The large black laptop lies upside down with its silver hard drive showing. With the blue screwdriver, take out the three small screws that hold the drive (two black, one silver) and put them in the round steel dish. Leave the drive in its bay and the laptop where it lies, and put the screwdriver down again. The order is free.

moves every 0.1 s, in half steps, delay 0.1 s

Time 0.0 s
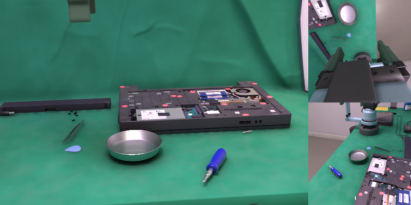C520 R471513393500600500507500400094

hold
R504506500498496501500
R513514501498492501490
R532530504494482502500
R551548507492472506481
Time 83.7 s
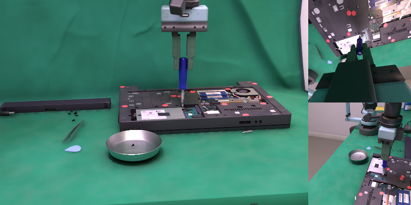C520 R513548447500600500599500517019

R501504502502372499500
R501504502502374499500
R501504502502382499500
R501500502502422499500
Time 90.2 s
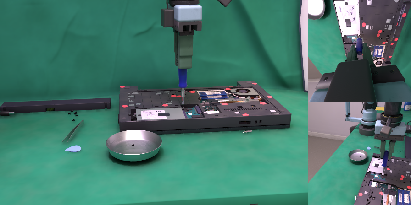C520 R513547447500600500479500598019

R500484500
hold
hold
hold
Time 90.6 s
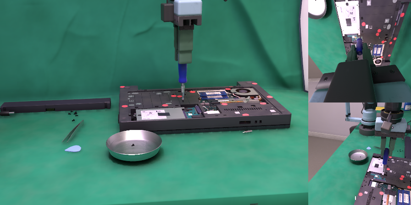C520 R513545447500600500479500598019

R497498493500512500500
R491496484500528500500
R483494470500552500500
R474492459498574501500
R467494446498592501500
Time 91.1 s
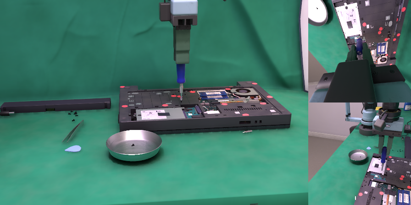C520 R511544443500600500505500600019

R465496441500602500500
R464498439500608500500
R462500440501608502500
R462500440499608503500
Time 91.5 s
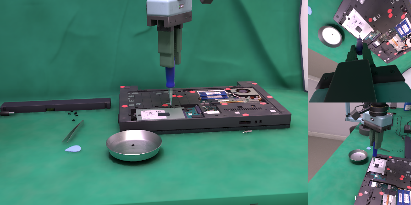C520 R504543432501600500569499572019

R464500439498608501500
R464500439498608501500
R464502439500606500500
R464504439500606500500
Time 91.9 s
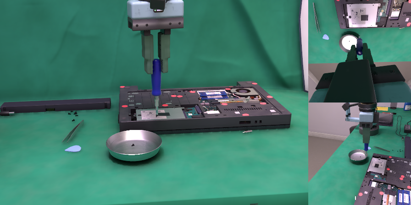C520 R496543419500600500600500506019

R464506439500608500500
R466510443501600502500
R469514450501588502500
R479514463498566501500
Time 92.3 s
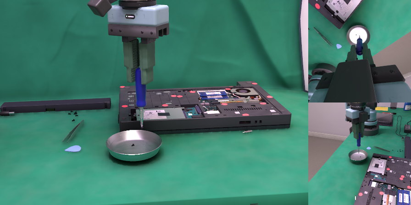C520 R489545407500600501579500438019

R486512476498542501500
R493506488500520500500
hold
hold
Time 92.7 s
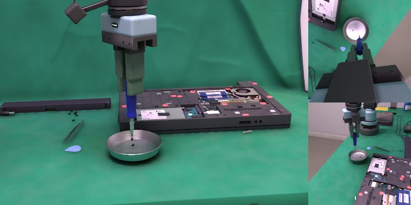C520 R486547403500600500559500420019

R500506500
R500512500
R500520500
R500526500
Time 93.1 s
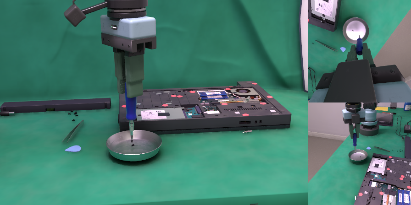C520 R486548403500600500560500420019

R500524500
R500518500
hold
hold
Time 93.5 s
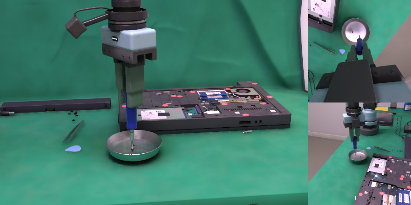C520 R486553403500600500560500420019

R500500500
hold
hold
hold
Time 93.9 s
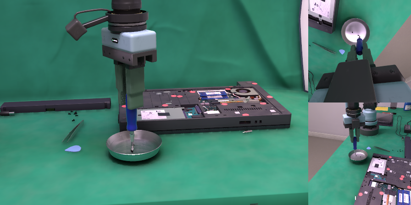C520 R486553403500600500560500420019

R500492500500512500500
R501482502500526500500
R501470513500548500500
R500462526500570500500
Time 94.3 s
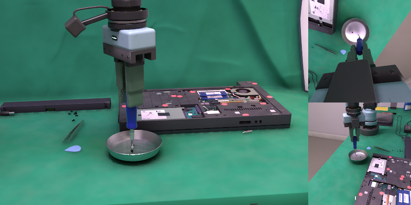C520 R487551403500600500550500413019

R500464541500590500500
R501472549500600500500
R501482556500608500500
R500490554500612500500
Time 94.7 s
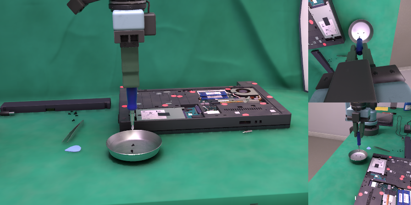C520 R487544411500600500489500401019

R500496552502614499500
R501498549502614499500
R500500548502612499500
R500500548500610500500
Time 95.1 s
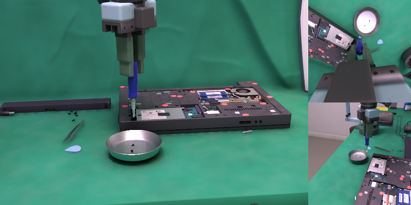C520 R487543422500600500422500438019

R500500548500610500500
R500502548500608500500
R500506543502600499500
R498510538502590499500
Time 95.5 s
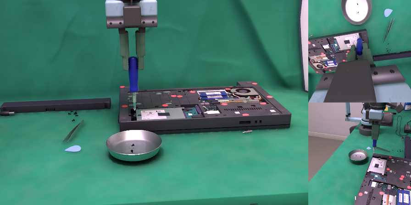C520 R487543432500600499400500508019

R501512528502566499500
R501510517500542500500
R501504508500520500500
R499502503
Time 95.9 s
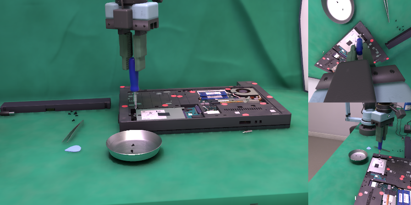C520 R487546436500600500412500548019

hold
hold
hold
R498506501
R499514503
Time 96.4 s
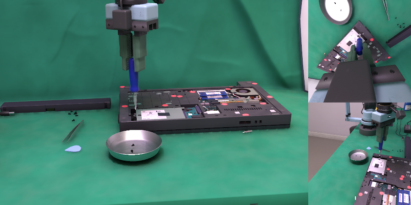C520 R486546437500600500413500549019

R499516503
R500514500
R500510500
R500508500
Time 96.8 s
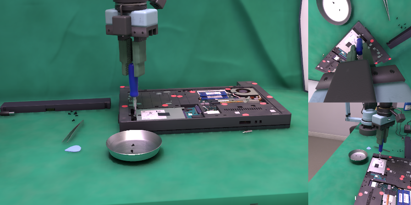C520 R486549437500600500413500548019

R500506500
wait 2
R500506500500452500500
R502506499500402500500
R502506499500374500500
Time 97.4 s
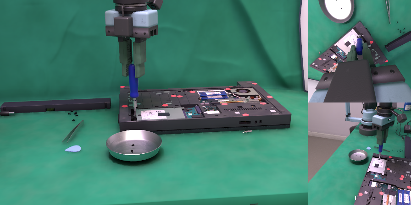C520 R486549437500600500402500520019

R502506499500372500500
R502506499500372500500
R502506499500372500500
R502506499500370500500
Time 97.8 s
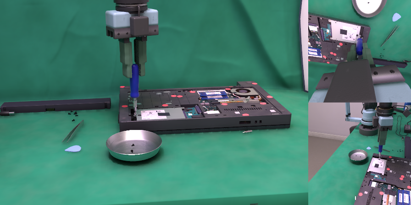C520 R487549437500600500422500437019

R503506501500372500500
R503506501500372500500
R503506501500372500500
R501506502501372497500
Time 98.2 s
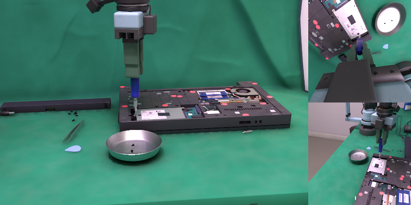C520 R487549437499600500499500400019

R501506502501372497500
R501506502502370499500
R501506502500370500500
R501506502502370499500
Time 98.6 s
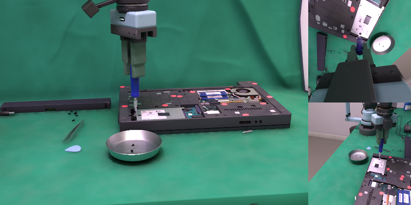C520 R487549437500600500577500436019

R501506502502372499500
R499506503502374499500
R499506503502374499500
R499506503502372499500
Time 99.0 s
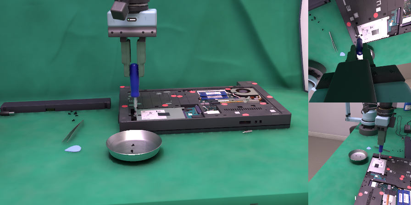C520 R487549437500600500598500519019

R498506501500372500500
R498506501500372500500
R498504501502380499500
R500500500502420499500
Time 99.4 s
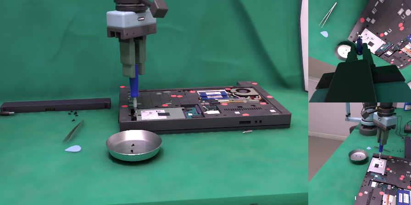C520 R486549437500600500550500587019

R500496500501472502500
R501496502501540502500
R501496502500594500500
R502498499499620498500
